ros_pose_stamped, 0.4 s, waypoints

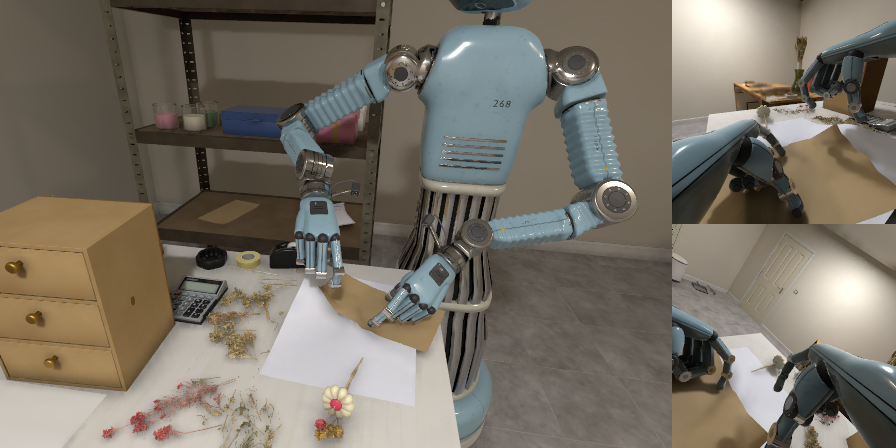R 462 -299 102, 10 3 -99, 96 25 11, 54, tips 14 14 122, 26 102 126, 7 69 81, -9 63 72, -20 61 62. L 417 -186 14, -20 -61 -76, -94 33 -1, 45, tips 17 -42 127, 16 -139 127, 7 -69 81, -9 -62 72, -21 -61 62. Camera 1050 -206 493, -90 -12 -42, -15 99 3
right_pose: {position: {x: 0.4619, y: -0.2987, z: 0.1017}, orientation: {x: 0.609, y: 0.791, z: 0.042, w: 0.032}}
right_gripper: {position: 0.0544}
right_thumb: {thumb_x: 0.0140, thumb_y: 0.0143, thumb_z: 0.1225}
right_index: {index_x: 0.0256, index_y: 0.1017, index_z: 0.1258}
right_middle: {middle_x: 0.0074, middle_y: 0.0688, middle_z: 0.0814}
right_ring: {ring_x: -0.0093, ring_y: 0.0630, ring_z: 0.0722}
right_little: {little_x: -0.0204, little_y: 0.0606, little_z: 0.0625}
left_pose: {position: {x: 0.4173, y: -0.1863, z: 0.0144}, orientation: {x: 0.543, y: -0.766, z: 0.203, w: 0.277}}
left_gripper: {position: 0.0454}
left_thumb: {thumb_x: 0.0166, thumb_y: -0.0419, thumb_z: 0.1275}
left_index: {index_x: 0.0160, index_y: -0.1387, index_z: 0.1269}
left_middle: {middle_x: 0.0068, middle_y: -0.0689, middle_z: 0.0813}
left_ring: {ring_x: -0.0091, ring_y: -0.0625, ring_z: 0.0716}
left_little: {little_x: -0.0206, little_y: -0.0608, little_z: 0.0623}

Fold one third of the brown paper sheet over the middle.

right_pose: {position: {x: 0.4628, y: -0.2995, z: 0.1009}, orientation: {x: 0.611, y: 0.790, z: 0.041, w: 0.030}}
right_gripper: {position: 0.0479}
right_thumb: {thumb_x: 0.0141, thumb_y: 0.0132, thumb_z: 0.1219}
right_index: {index_x: 0.0230, index_y: 0.0882, index_z: 0.1214}
right_middle: {middle_x: 0.0075, middle_y: 0.0687, middle_z: 0.0814}
right_ring: {ring_x: -0.0100, ring_y: 0.0627, ring_z: 0.0717}
right_little: {little_x: -0.0197, little_y: 0.0605, little_z: 0.0626}
left_pose: {position: {x: 0.4176, y: -0.1855, z: 0.0090}, orientation: {x: 0.546, y: -0.765, z: 0.198, w: 0.278}}
left_gripper: {position: 0.0466}
left_thumb: {thumb_x: 0.0146, thumb_y: -0.0377, thumb_z: 0.1264}
left_index: {index_x: 0.0147, index_y: -0.1383, index_z: 0.1271}
left_middle: {middle_x: 0.0068, middle_y: -0.0686, middle_z: 0.0813}
left_ring: {ring_x: -0.0092, ring_y: -0.0625, ring_z: 0.0717}
left_little: {little_x: -0.0199, little_y: -0.0609, little_z: 0.0619}
